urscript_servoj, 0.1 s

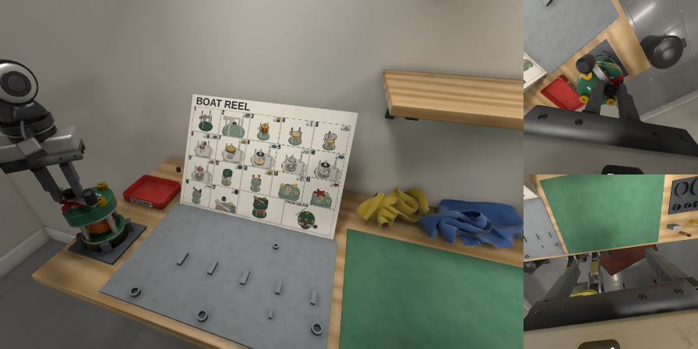R joints 131 64 -98 100 -66 115 -140, 370 -330 362, 0 0 -100, 0 -100 0, 110. L joints 116 78 -115 91 95 -90 -131, 411 471 167, 0 0 -100, -60 80 0, 24. Torso joints 417. Base. Head 13 36. Camera 125 20 481, 79 18 -58, 23 -97 0
servoj([2.2907, 1.1225, -1.7044, 1.7497, -1.1507, 2.0153, -2.4394]) # right
rq_move(0) # right
servoj([2.0201, 1.3632, -2.0044, 1.5834, 1.6619, -1.5743, -2.2919]) # left
rq_move(200) # left
set_torso([0.417])
set_base([0.000, 0.000, 0.0000])
set_head([0.2286, 0.6212])

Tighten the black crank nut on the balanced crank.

servoj([2.2898, 1.1235, -1.7048, 1.7510, -1.1514, 2.0141, -2.4394]) # right
servoj([2.0193, 1.3563, -2.0080, 1.5821, 1.6633, -1.5692, -1.7917]) # left
set_base([0.000, 0.000, 0.0001])
